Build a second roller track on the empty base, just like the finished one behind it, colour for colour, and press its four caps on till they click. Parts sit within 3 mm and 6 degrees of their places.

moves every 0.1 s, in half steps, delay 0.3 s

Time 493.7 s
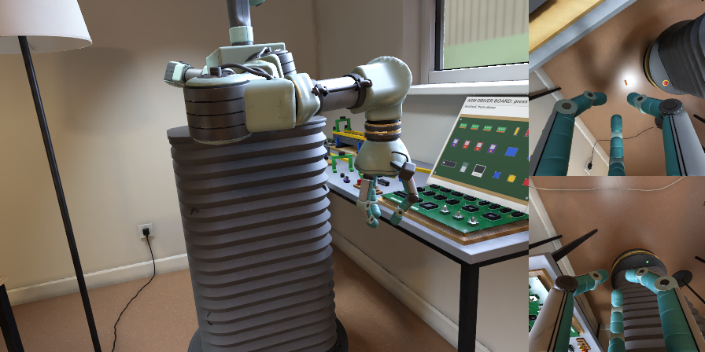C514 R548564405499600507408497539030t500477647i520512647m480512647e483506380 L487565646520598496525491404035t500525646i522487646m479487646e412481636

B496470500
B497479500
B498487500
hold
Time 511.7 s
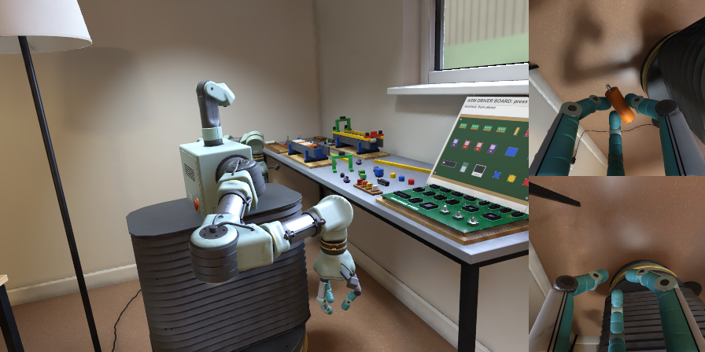C514 R530632444498600507403497526030t500477647i520512647m480512647e469574406 L483618650500600501539501408020t500522647i512490644m488490644e425564687

R498428501e502436499 L498428499e500440500
R498430501e502436499 L498430501e498440501
R498432501e502438499 L498432501e500438500
R500440500e502444499 L500442500e500444500
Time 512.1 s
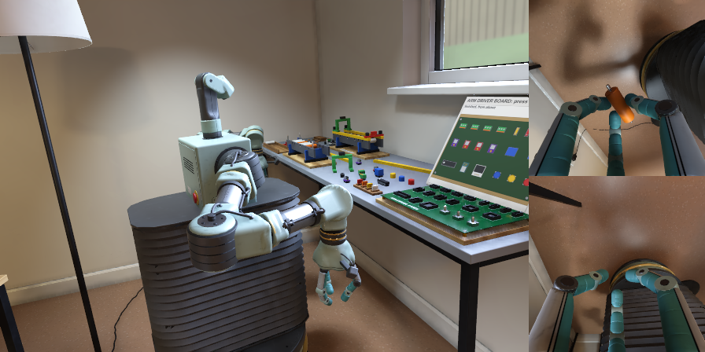C514 R530625444498600507403497526030t500477647i520512647m480512647e469567406 L484611650500600501540501408020t500522647i512490644m488490644e425556687

R500442500e502444499 L500442500e500444500
R500444500e502444499 L499444498e500446500
R498444501e500444500 L498442499i502502500m499504499e498444501
R498440499e500442500 L498440499e498442501
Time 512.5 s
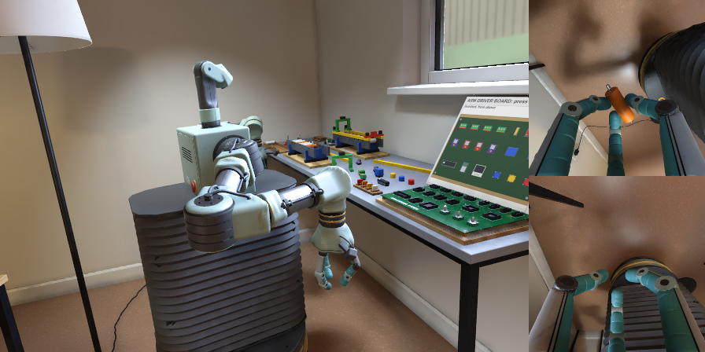C514 R530614444498600507403497526030t500477647i520512647m480512647e469557406 L483601650500600501539501408020t500522647i512490644m488490644e425547687

R498444499e500446500 L498444501e498444501
R498446499e500450500 L498448501e498450501
R498452501e500454500 L500450500e500452500
R500448500e502450499 L500448500e498452501
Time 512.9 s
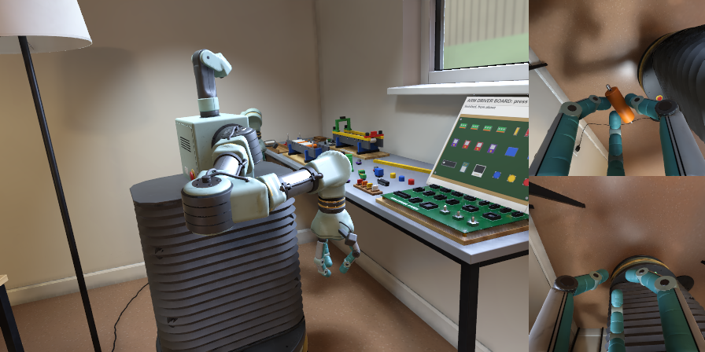C514 R530606444498600507403497526030t500477647i520512647m480512647e469549406 L484593650500600501540501408020t500522647i513490644m488490644e425539687

R500450500e502450499 L500450500m498502500e500452500
R500450500e502452499 L498450501e498452501
R498450501e500452500 L498450499e498452501
R498448501e500450500 L498446499e498448501
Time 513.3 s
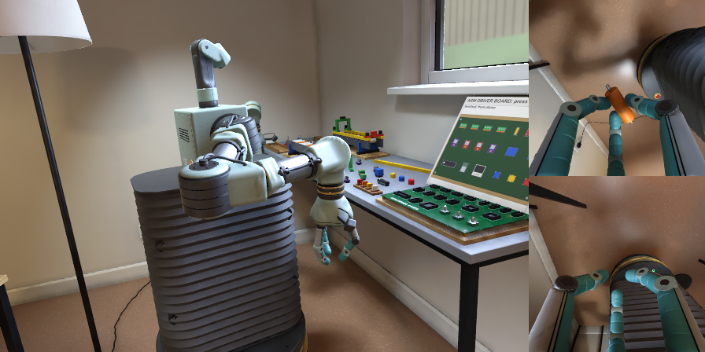C514 R530598444498600507403497526030t500477647i520512647m480512647e469542406 L484585650500600501540501408020t500522647i513490644m488490644e425531687

R498446501e500446500 L498446499e498448501
R498442499e500444500 L498442501e498444501
R498444499e500446500 L498444501e498446501
R498446499e500448500 L498446501e500448500
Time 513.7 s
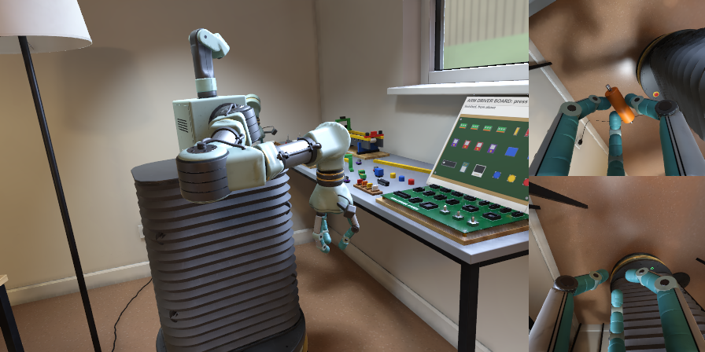C514 R530591444498600507403497526030t500477647i520512647m480512647e469534406 L484578650500600501540501408020t500521647i513490644m487490644e425524687

R498448501e502448501 L499448498e500452500
R500442500e502444499 L499442498e500446500
R500440500e502442499 L499440498e500442500
R500440500e502442499 L498442501e498442501
